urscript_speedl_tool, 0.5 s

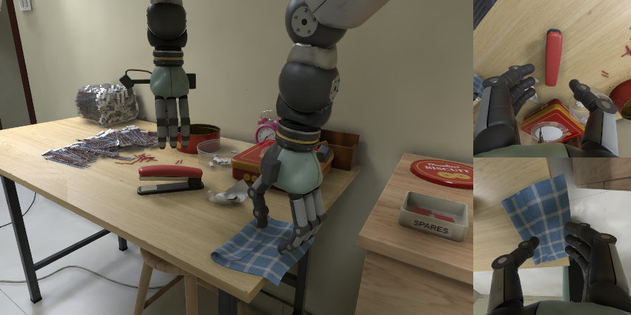R 71 274 438, -10 99 8, 71 13 -69, 42, tips 0 -31 145, 23 29 147, 0 29 147, -23 29 147. L -137 186 662, -1 100 0, -27 0 96, 56, tips 0 38 145, 23 -36 147, 0 -36 146, -23 -36 146. Camera 314, 1 33 94, 100 -2 0

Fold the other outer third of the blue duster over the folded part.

speedl(in_tool([0.025, 0.041, 0.024, 0.56, -0.08, -0.34]), a=5) # right
rq_move(168) # right
set_thumb([0.000, 0.000, 0.000]) # right
set_index([0.000, 0.000, 0.000]) # right
set_middle([0.000, 0.000, 0.000]) # right
set_ring([0.000, 0.000, 0.000]) # right
speedl(in_tool([0.000, 0.000, 0.000, 0.00, 0.00, 0.00]), a=5) # left
rq_move(140) # left
set_thumb([0.000, 0.000, 0.000]) # left
set_index([0.000, 0.000, 0.000]) # left
set_middle([0.000, 0.000, 0.000]) # left
set_ring([0.000, 0.000, 0.000]) # left
